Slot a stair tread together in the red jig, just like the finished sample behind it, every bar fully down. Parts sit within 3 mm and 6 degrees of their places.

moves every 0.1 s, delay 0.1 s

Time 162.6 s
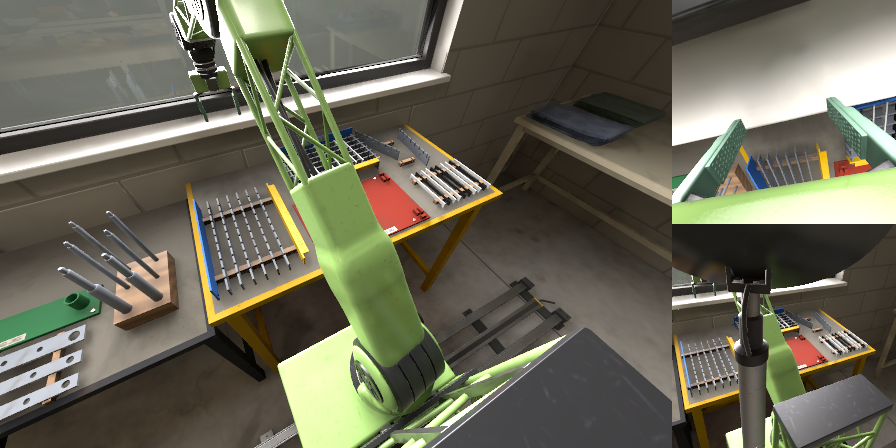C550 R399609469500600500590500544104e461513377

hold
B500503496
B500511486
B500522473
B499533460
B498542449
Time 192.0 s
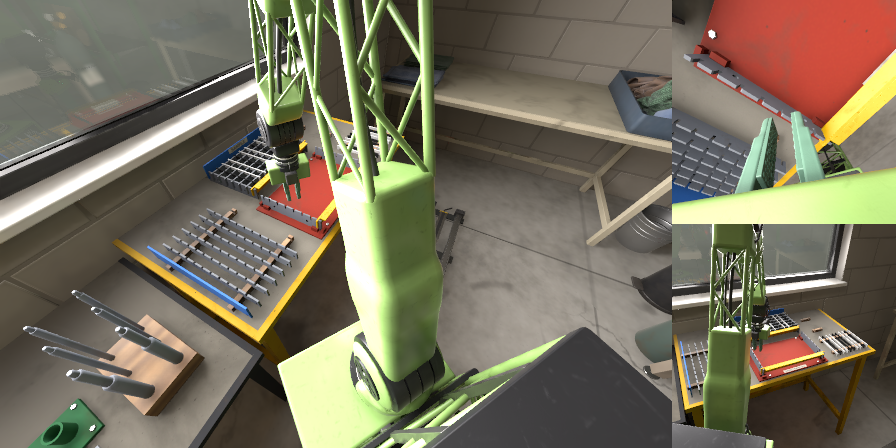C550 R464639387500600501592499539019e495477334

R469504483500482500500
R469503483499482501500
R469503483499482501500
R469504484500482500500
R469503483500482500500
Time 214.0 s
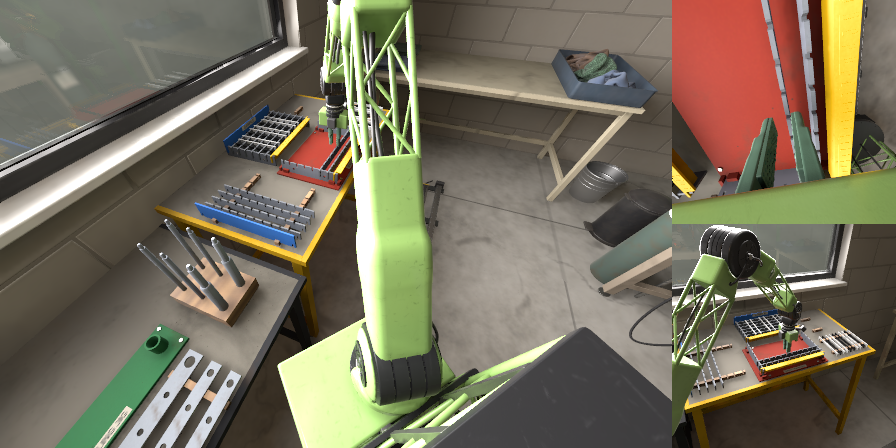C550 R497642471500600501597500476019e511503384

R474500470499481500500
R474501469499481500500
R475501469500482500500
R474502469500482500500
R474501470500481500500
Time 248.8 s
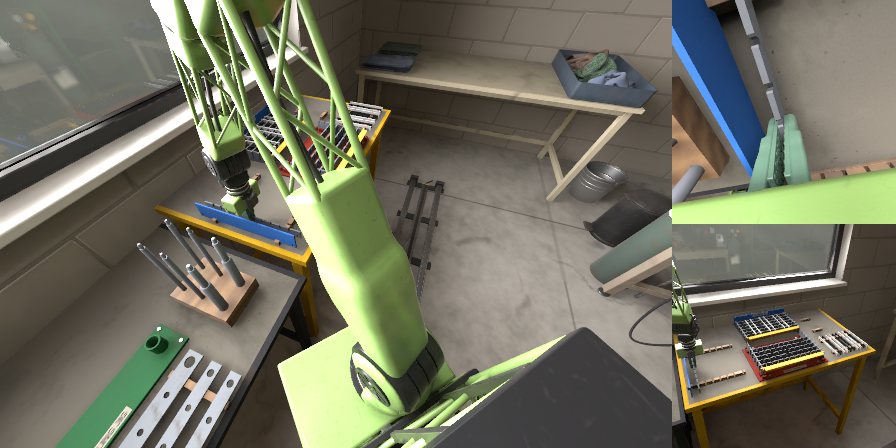C550 R431653383500600500538500592005e467489343

R503457509500504500500
R508466523500510500500
R513481537500515500500
R516494544500517500500
R517497543501518500500
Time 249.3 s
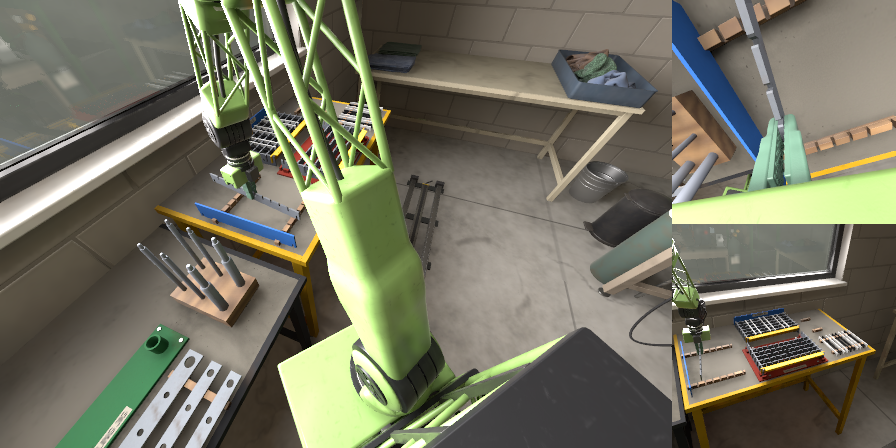C550 R437641399500600500560500580005e478485342

R516499543501518500500
R516499544500518500500
R516499544500518500500
R516499544501517500500
R515499543501517500500
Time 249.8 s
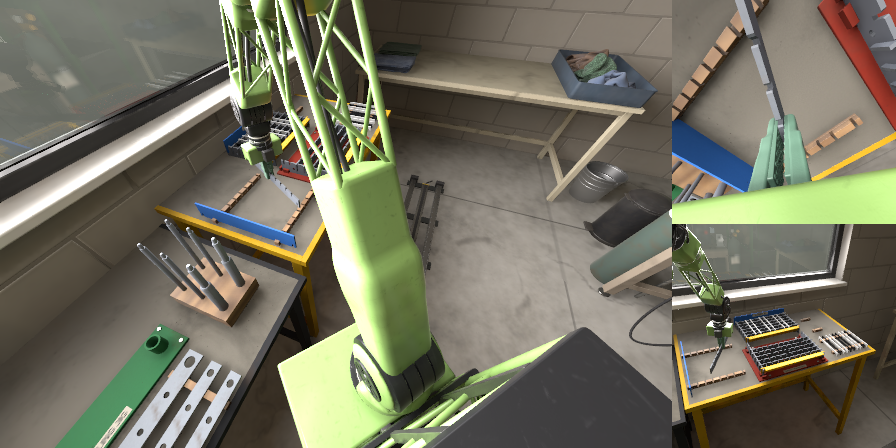C550 R446640421500600500582500557005e483490356

R516500543501518500500
R516500544501518500500
R516499543500518500500
R515499543500517500500
R516499543501517500500
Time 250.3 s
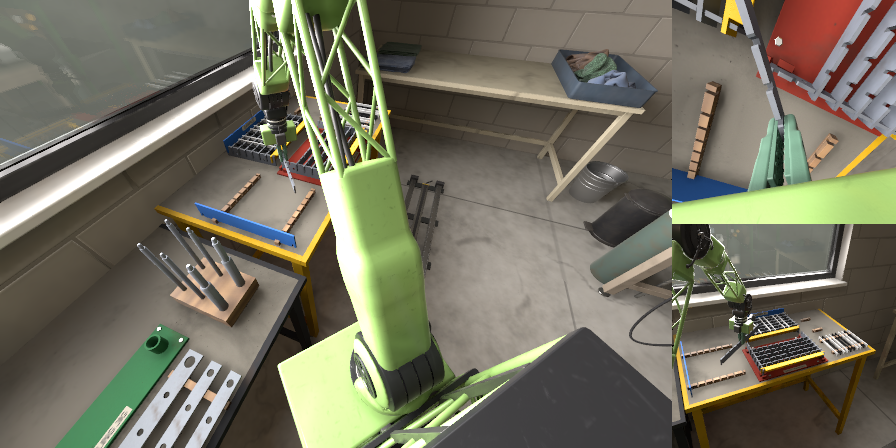C550 R456641448500600500598500522005e488497370

R516499543501518500500
R516499543501518500500
R516499544501517500500
R515499543500517500500
R516499543500518500500
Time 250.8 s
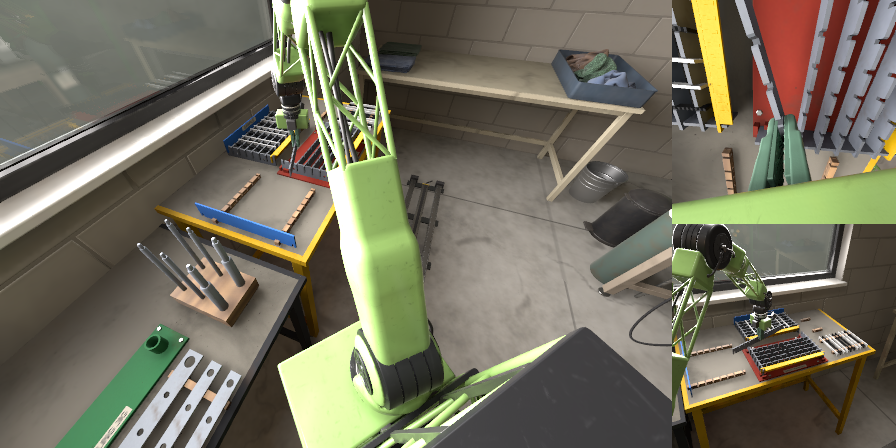C550 R465641472500600499599500487005e493506384

R516500542501517500500
R514501538501515500500
R511503533501513500500
R508505523501509500500
R505506513500505500500
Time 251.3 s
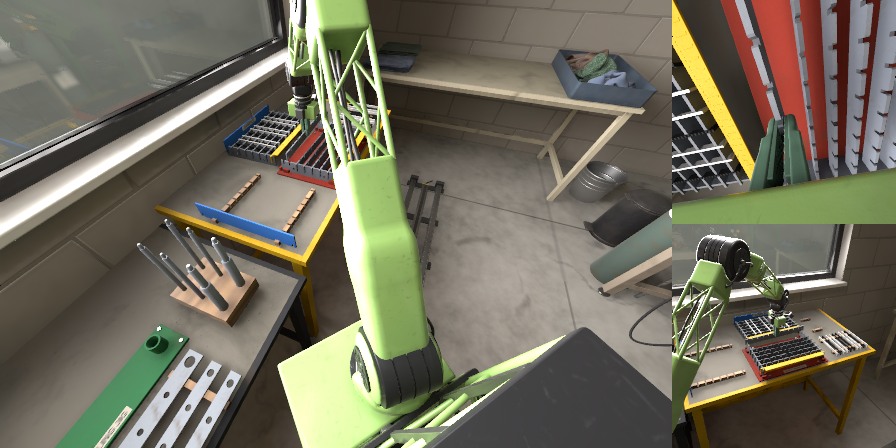C550 R472643489500600500593500463005e497516395

R502503506500503500500
hold
hold
hold
R500504500
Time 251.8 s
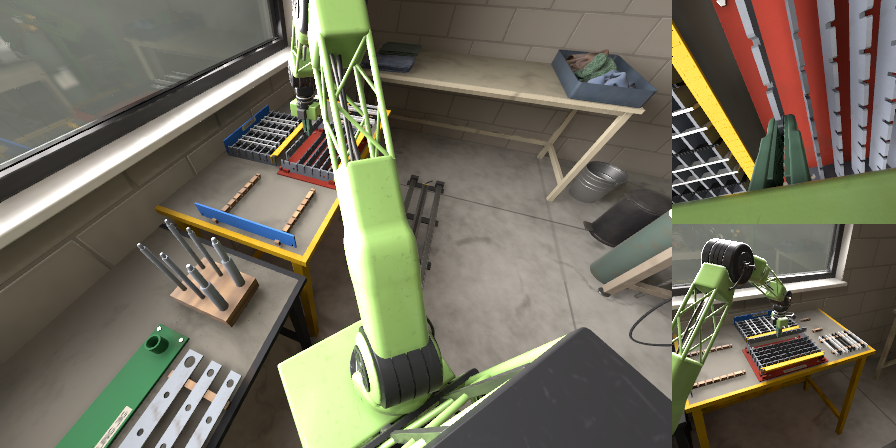C550 R472644490500600500592500461005e497517397

R500508500
R500510500
R500509499
R500509500
R500510500
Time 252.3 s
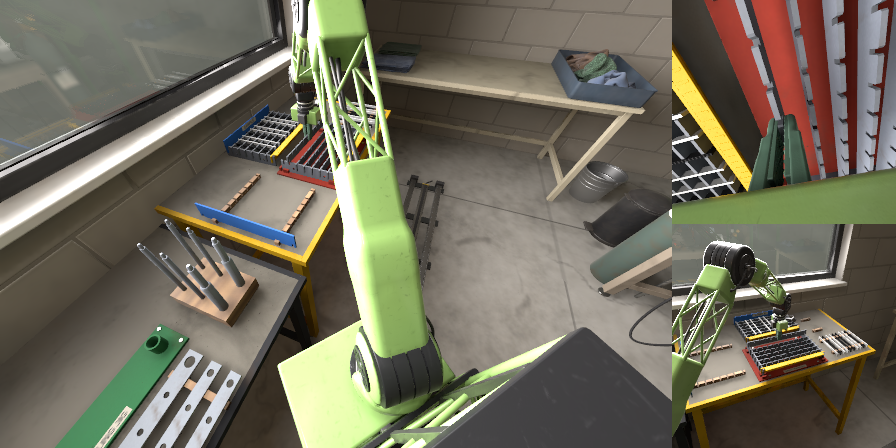C550 R472650490500600500592500461005e496520399

R500510500
R500509500
R500509500
R500506500
R499502500
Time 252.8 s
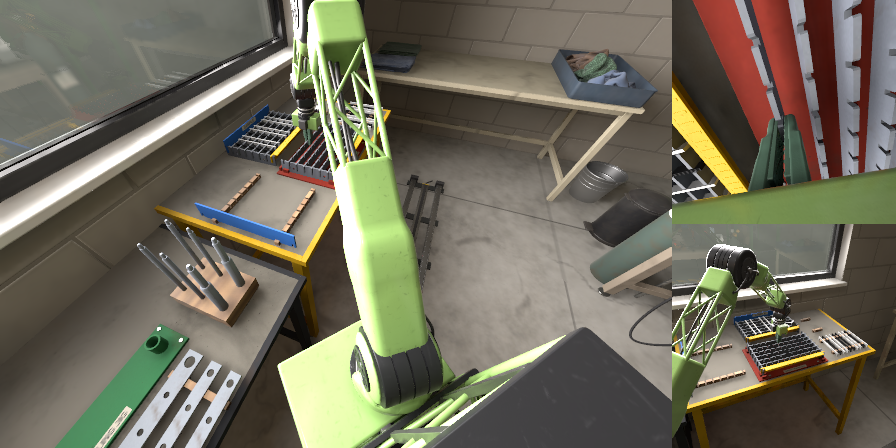C550 R472655490500600500592500461005e496522401

hold
hold
R500501500500500500510
R500500500500500500509
hold
R500496500
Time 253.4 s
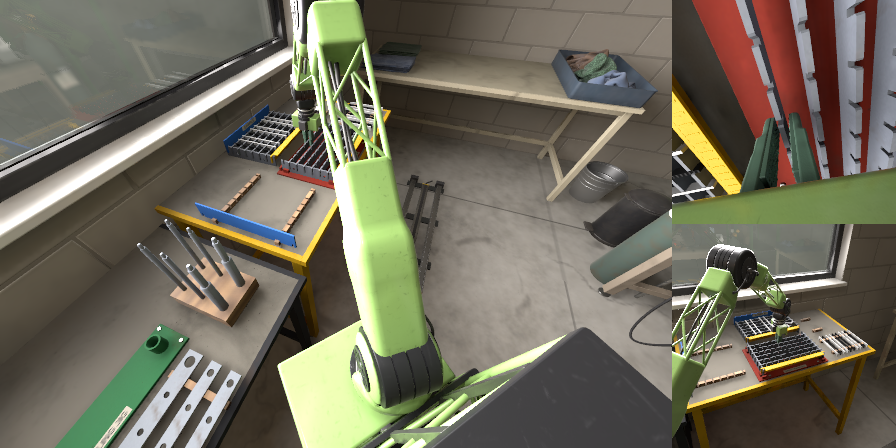C550 R472655491500600500592500462015e496522401

R500487500
R499476498500499500504
R496467489500496500500
R492465478500492500500
R487474464500486500500
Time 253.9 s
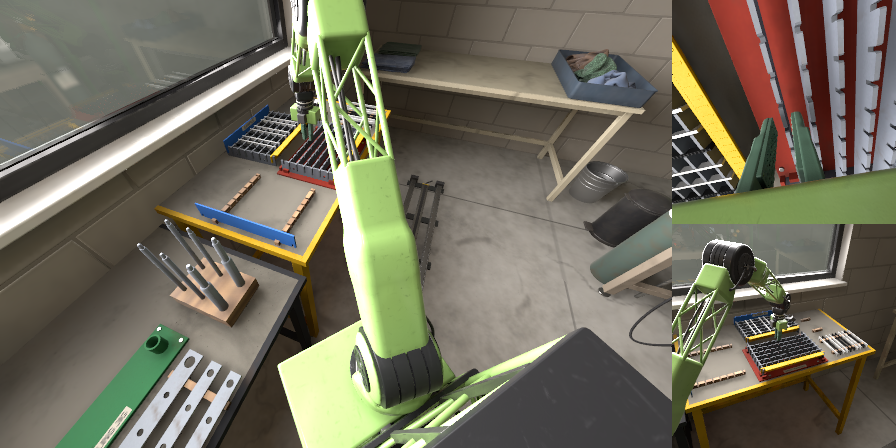C550 R471643487500600500594500466019e496513393

R483488455500482500500
R481495451500481500500
R482496450499481500500
R482497450499481500500
R482497451500481500500
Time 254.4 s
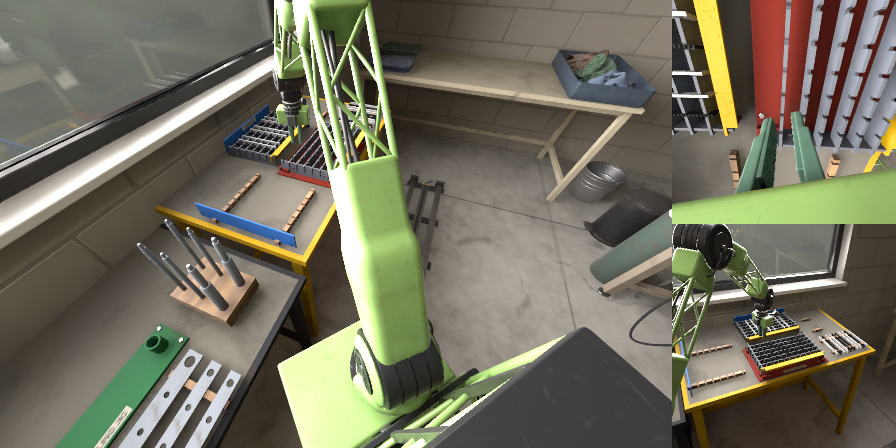C550 R461637462500600501600500499019e492500375

R482496451500481500500
R482497451499481500500
R482497451499481500500
R482497451499481500500
R482497451499481500500
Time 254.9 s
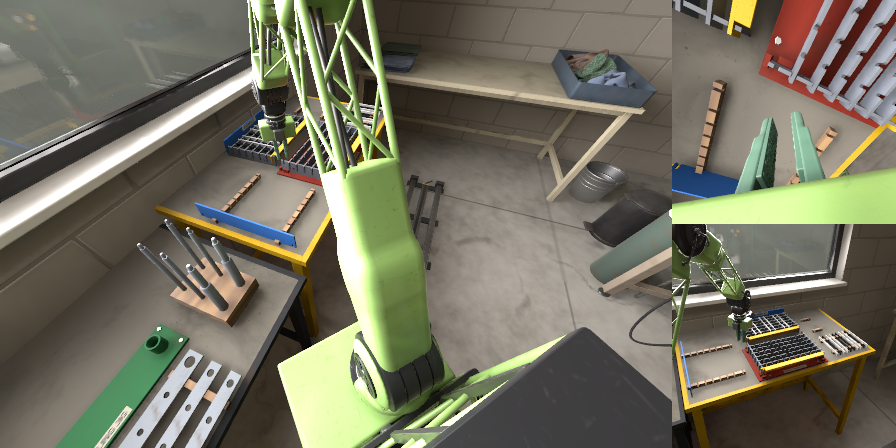C550 R451636434500600501593500536019e487490358

R481497451500481500500
R482497450500481500500
R482497450499481500500
R482498451499481500500
R482497451499481500500
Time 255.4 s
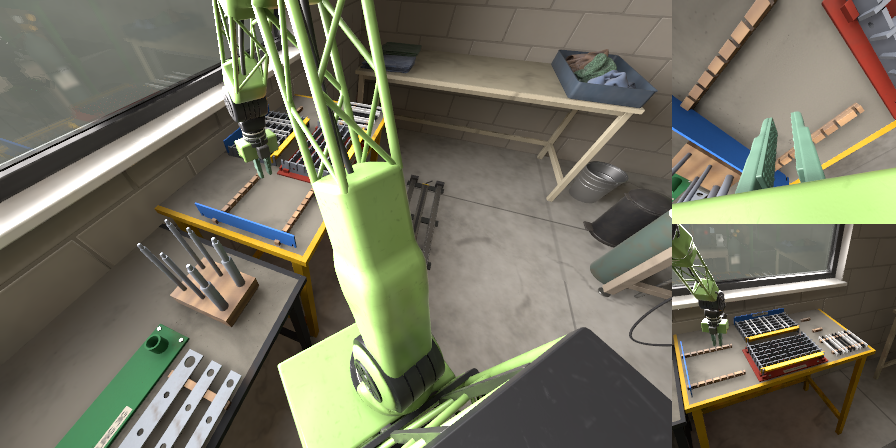C550 R440634407500600501574500568019e483483341

R482497451499481500500
R482498452500482500500
R483499456500483500500
R486501462499485500500
R490505473499490500500
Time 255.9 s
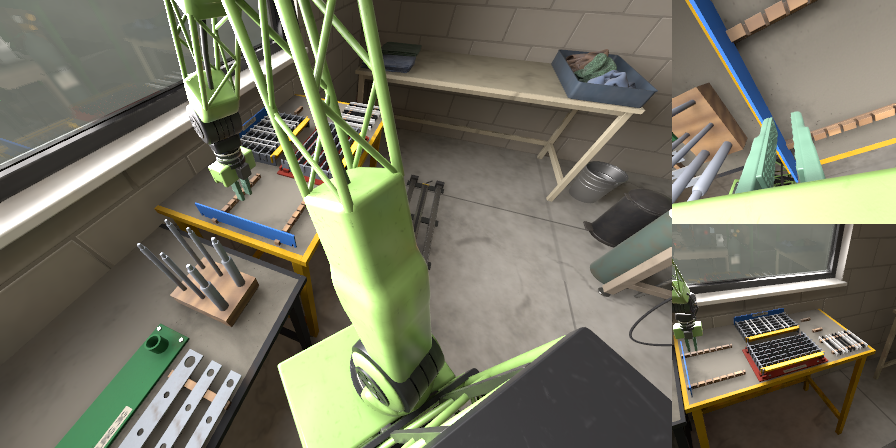C550 R430633379500600501544499590019e479479327

R494507484499494500500
R497504493499497500500
R499501498
hold
R500501500500500500500
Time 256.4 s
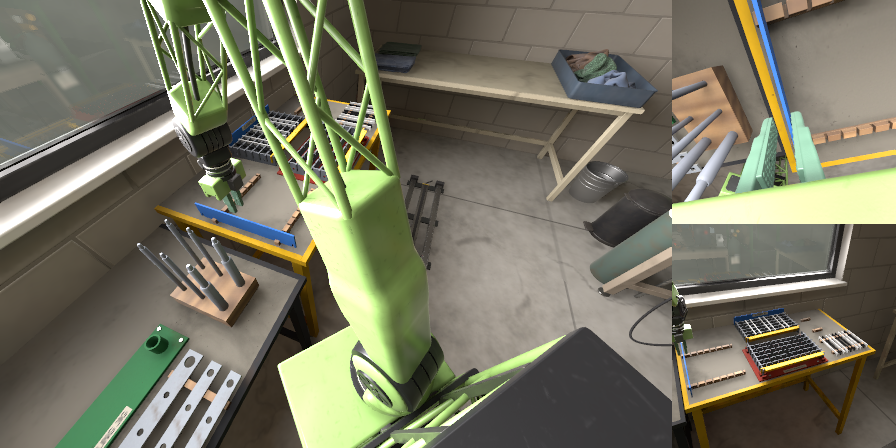C550 R428635375500600500538500592019e477479326

hold
R500501500
R500509500
R500519501
R499525501
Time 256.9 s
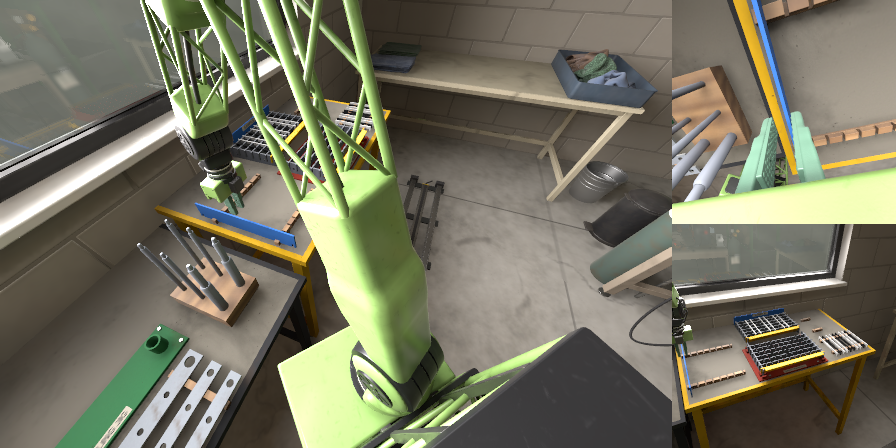C550 R428641375500600500538500592019e475481329

R500525500
R500523500
R500520500
R500516500
R500513500
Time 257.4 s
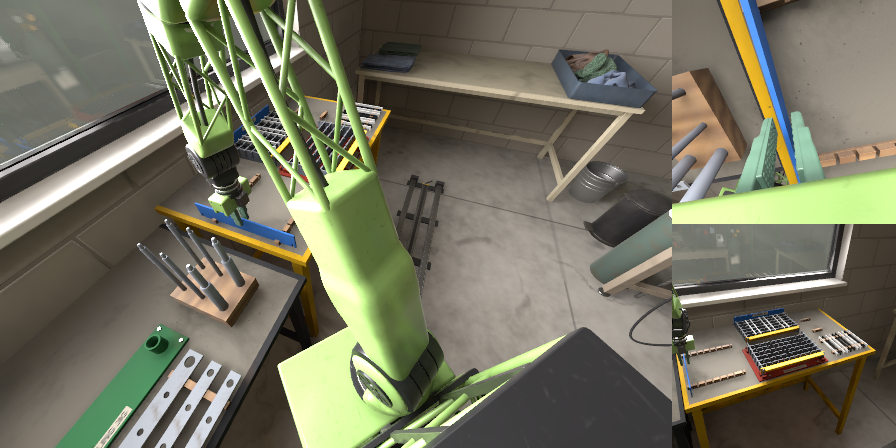C550 R428652375500600500538500592019e467487336

R500508500
hold
hold
R500499500500500500481
hold
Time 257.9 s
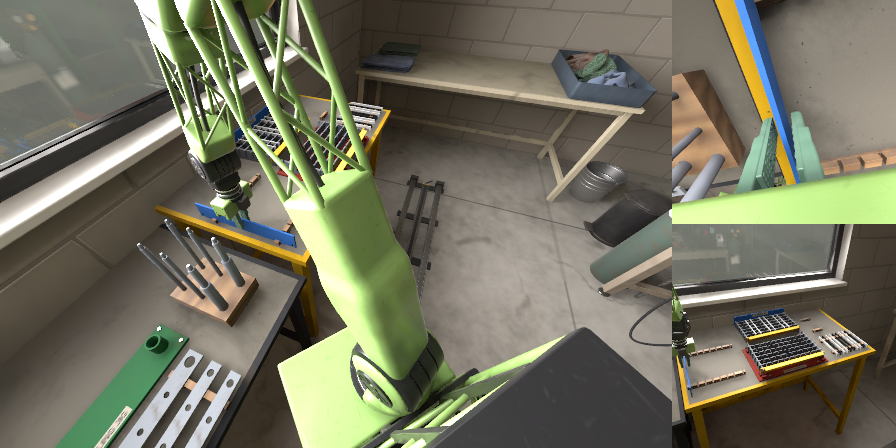C550 R428654375500600500538500592009e466488338

hold
hold
hold
hold
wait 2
R500489500
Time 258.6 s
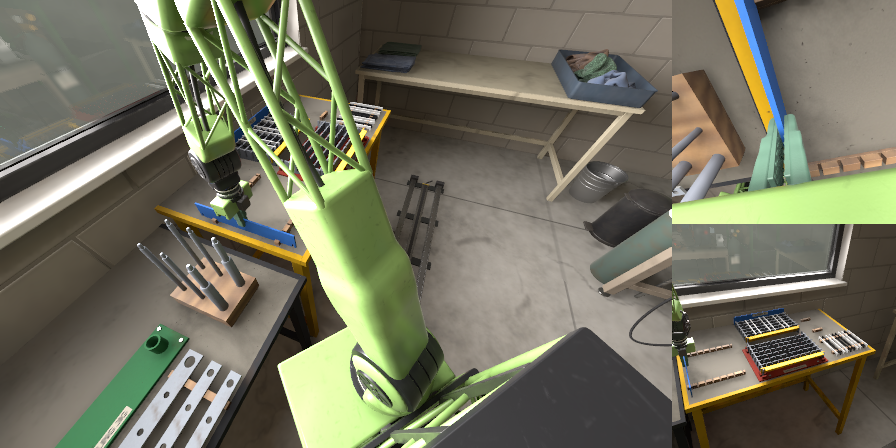C550 R428654375500600500538500592004e466488338

R501477500
R502462503500501500500
R502454510500503501500
R507463525501509501500
R512480540501515500500
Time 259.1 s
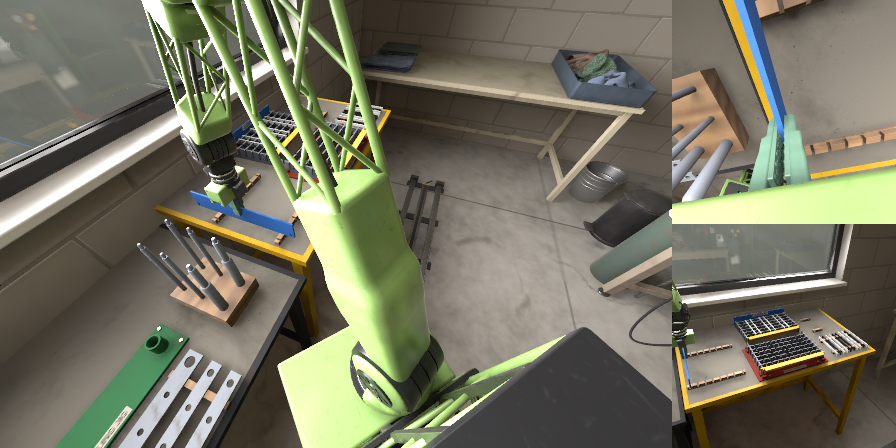C550 R429637378500600500542500591004e477481330

R514493548500518500500
R515496548500518500500
R515497548501518500500
R514499548501518500500
R515498548501517501500
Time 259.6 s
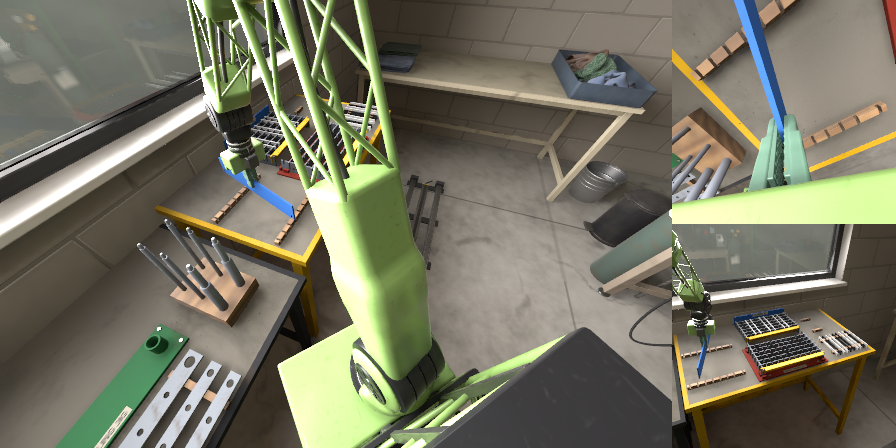C550 R438635407500600500573500568004e482485344

R515498548500517500500
R515498548500518500500
R515499548501518500500
R515498548501518500500
R514498548501518500500
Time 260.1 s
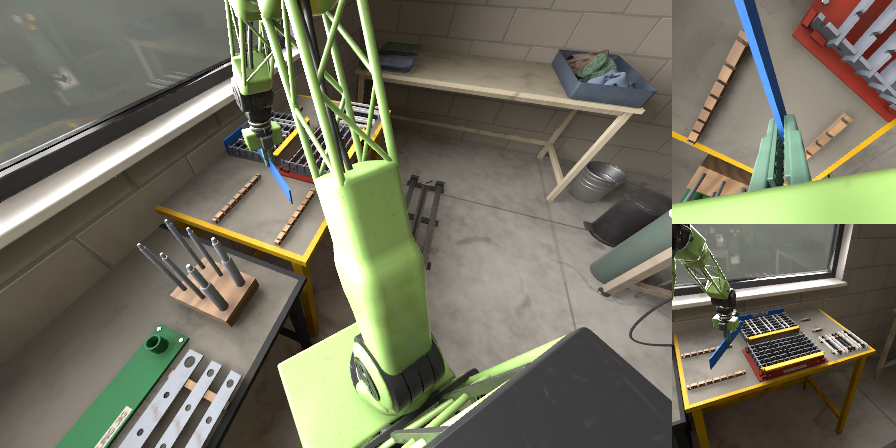C550 R447634433500600500592500539004e485491359

R514498548501517500500
R515498548501517500500
R515498548501518500500
R515499548500518500500
R515498548500517500500
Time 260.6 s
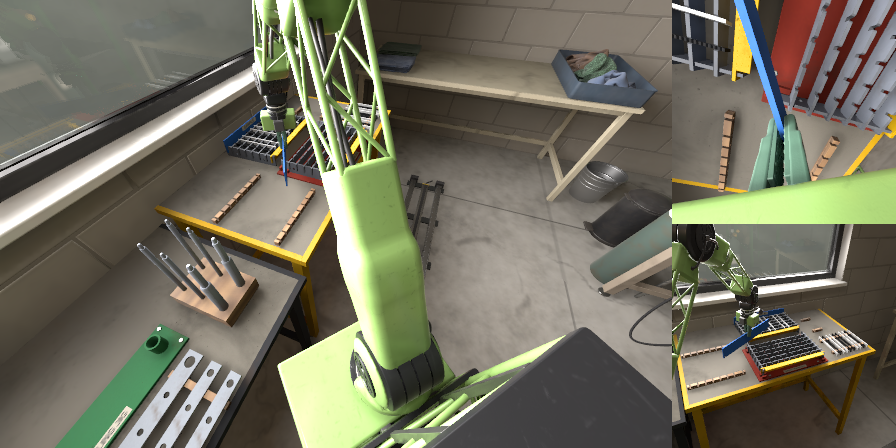C550 R455634457500600500600500508004e489500375

R515498548501517500500
R514498547501517500500
R514499546501517500500
R513501542501515500500
R511502536501513500500
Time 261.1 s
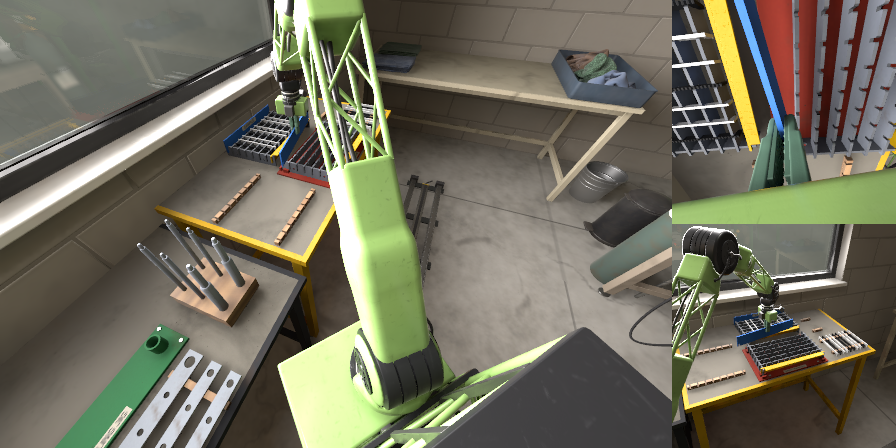C550 R463635483500600499596500474004e493512391

R507504525501509500500
R504505514501505500500
R502501506
hold
R500498500
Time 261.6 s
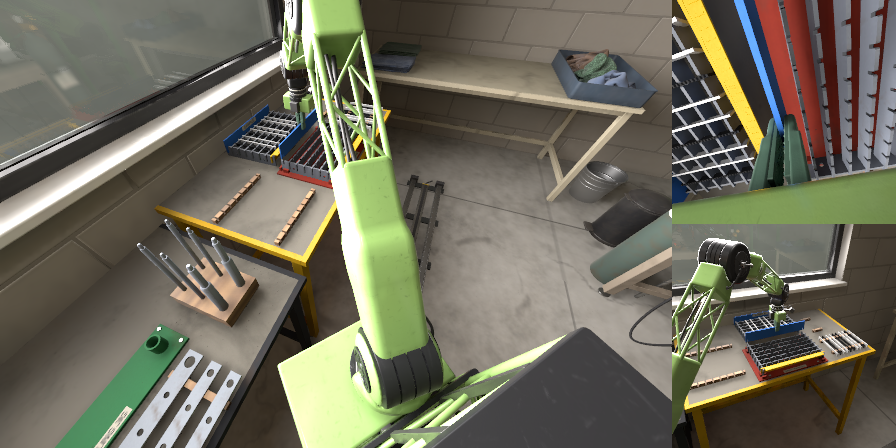C550 R466638493500600500593500462004e494517396

hold
R500499500
R501502500500501500500
R501506500
R501508500
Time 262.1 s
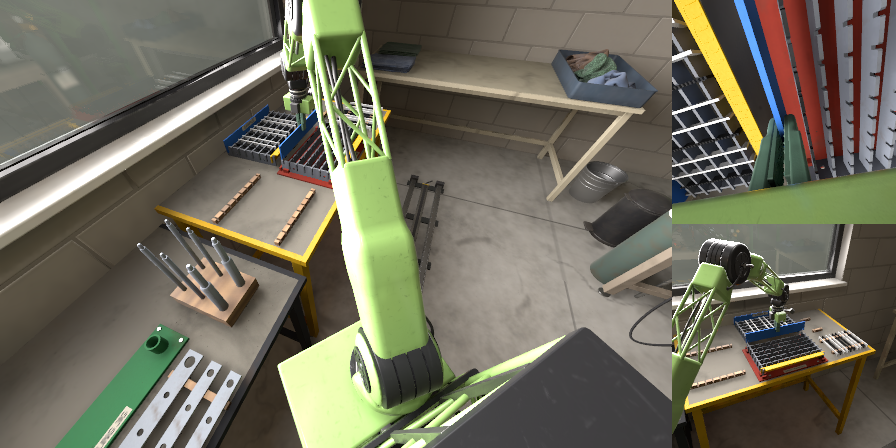C550 R466640493500600500592500461004e494518397

R500508500
R500508500
R500509500
R500508500
R500508500
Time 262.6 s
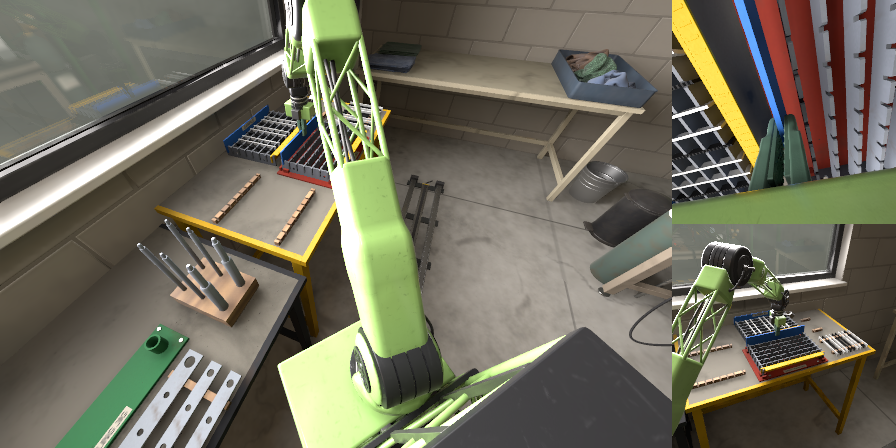C550 R467646493500600500592500461004e493521399

R500507501
R500505501
R500502501
hold
hold
R500501501501500500510
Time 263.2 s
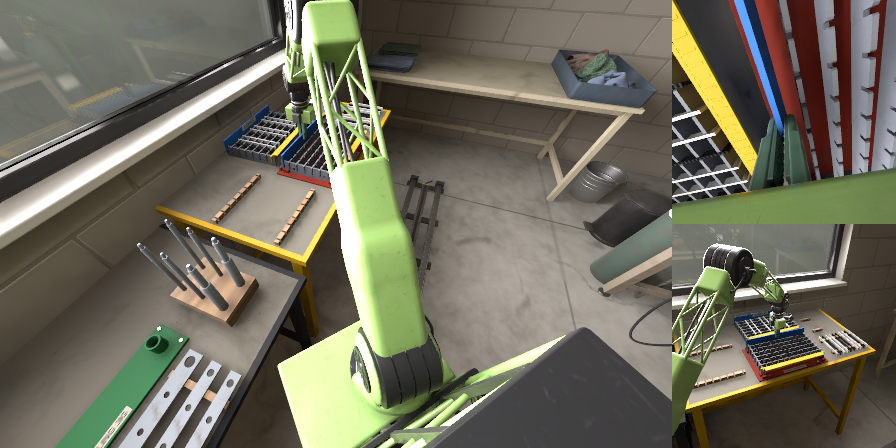C550 R467649493500600500592500461004e493522400

R500501501501500500509
R500500500
R500497499500500500500
R500490500
R500484500
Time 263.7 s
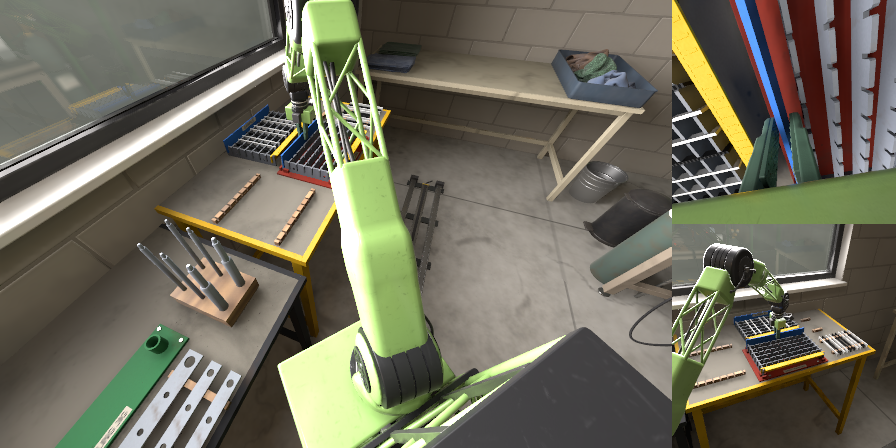C550 R467648493500600500592500461015e493521400

R500477500
R500474500
R500478500
R500486500
R500494500
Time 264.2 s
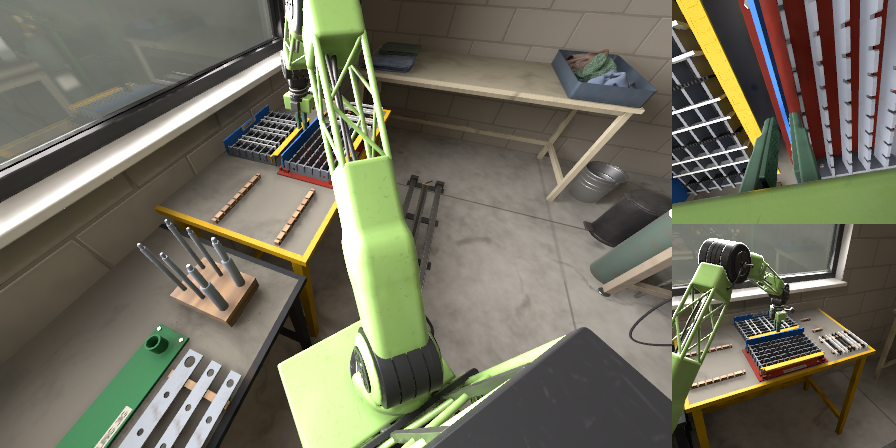C550 R467636493500600500592500461015e494516396

hold
hold
hold
B502497499
B508490497
B517481494
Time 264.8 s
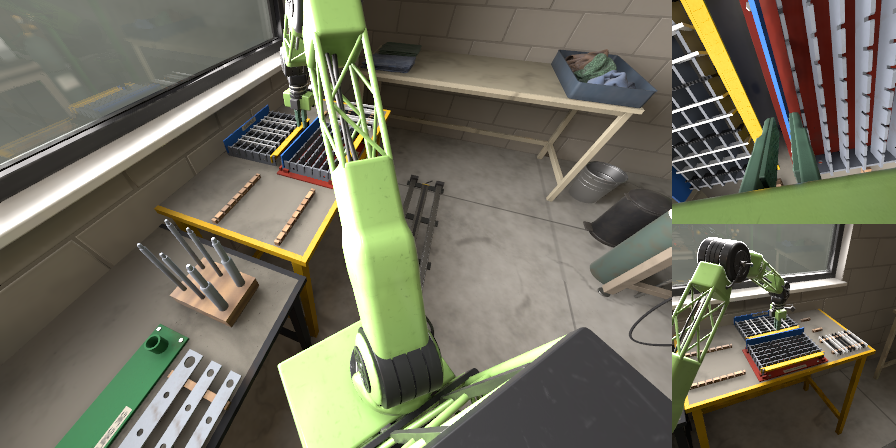C550 R467635493500600501592500461015e495516397

B525472491
B532464488
B537458486
B540456485
B542456485
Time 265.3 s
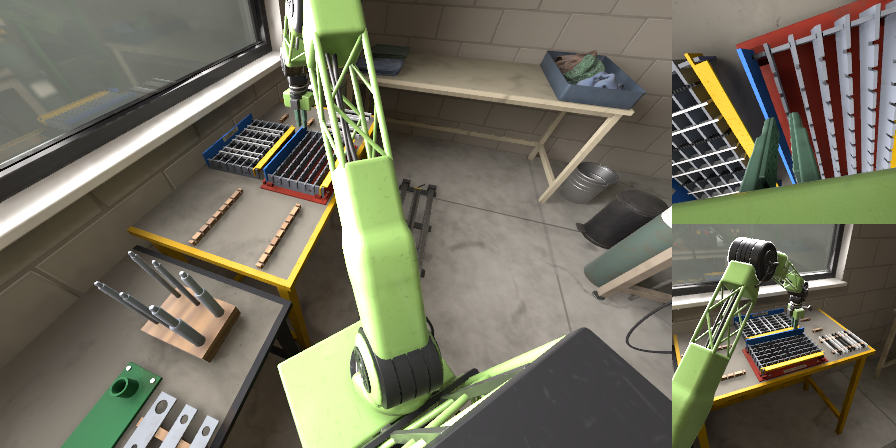C550 R467635493500600500592500461015e496516399

B541458486
B537462487
B532468489
B525476491
B516484494
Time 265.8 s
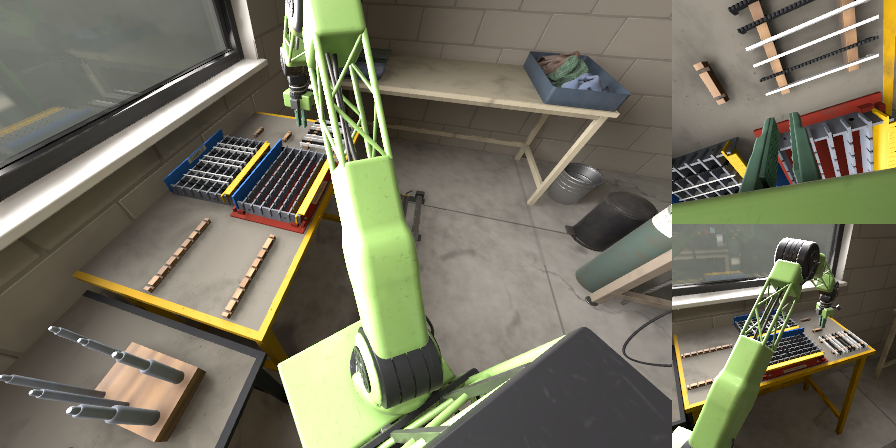C550 R467635493500600500592500461015e495516397

B507493497
hold
hold
hold
hold
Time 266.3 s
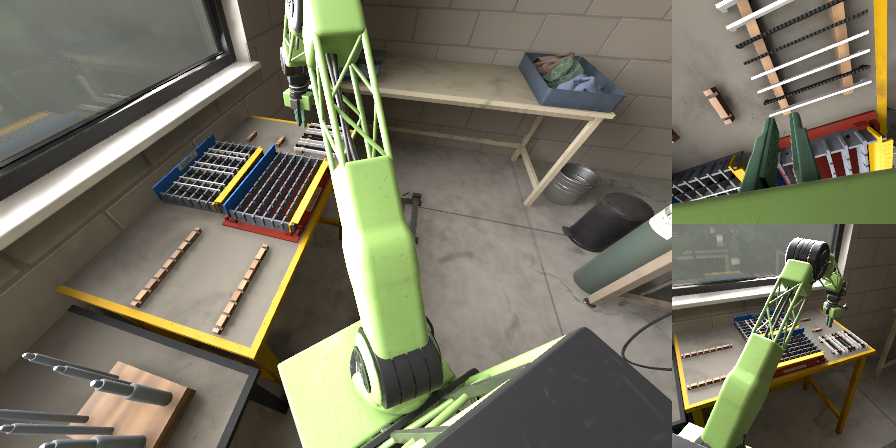C550 R467635493500600500592500461015e494516395

hold
R502501500500496500500
R503503499500491500500
R505504498500487500500
R507505498500484500500
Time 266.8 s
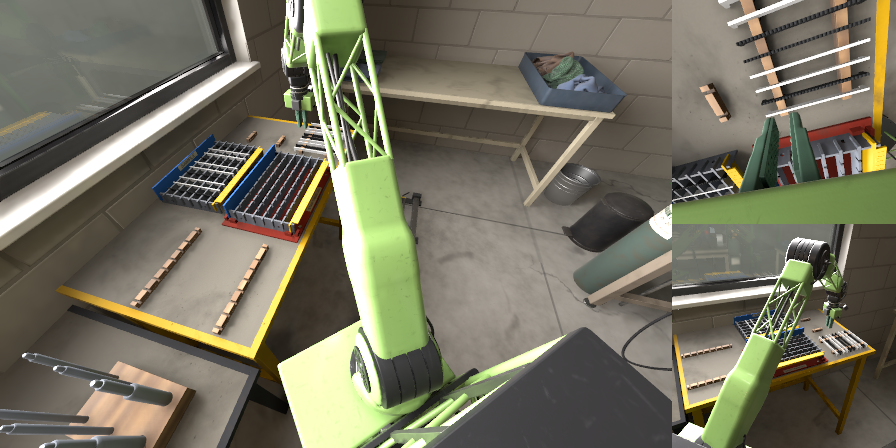C550 R468636493500600500597500476015e495516395

R508506498500482500500
R507506498500481500500
R507506498500481500500
R507506498500482500500
R507506498500482500500
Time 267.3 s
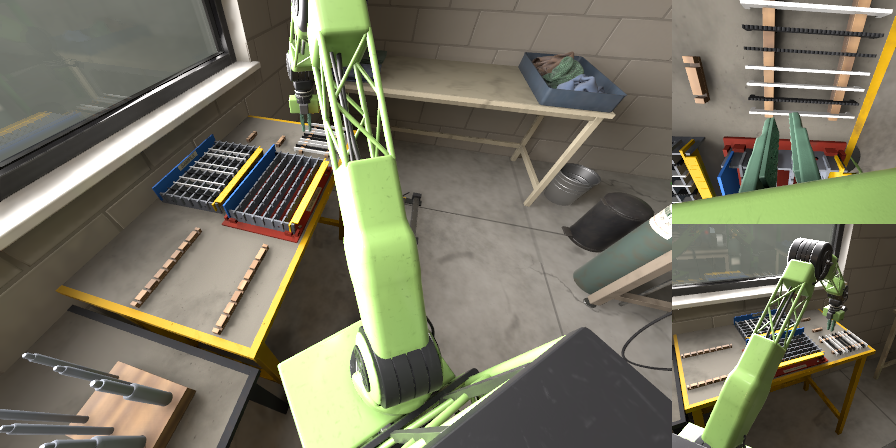C550 R472640491500600500599500512015e497516396

R508505498500481500500
R508505498500481500500
R508506498500482500500
R507506498500482500500
R507506498500482500500
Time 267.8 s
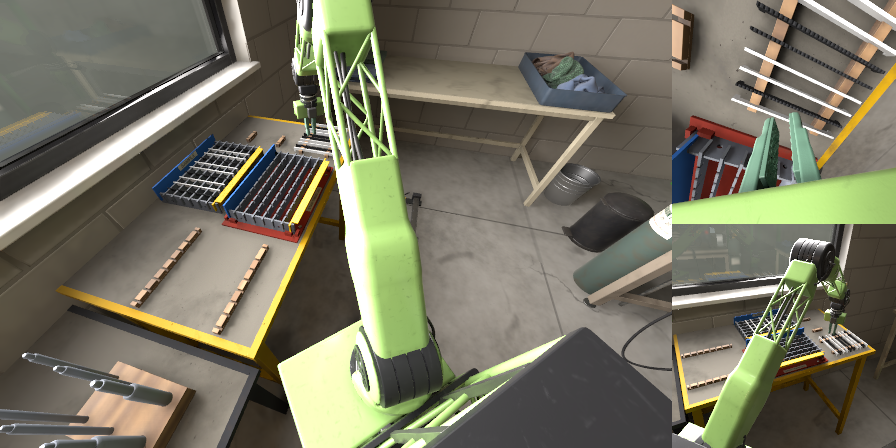C550 R477643490500600500588500547015e499516396

R507506498500481499500
R508506498500481499500
R507506498500482500500
R507506498500482500500
R508506498500481500500
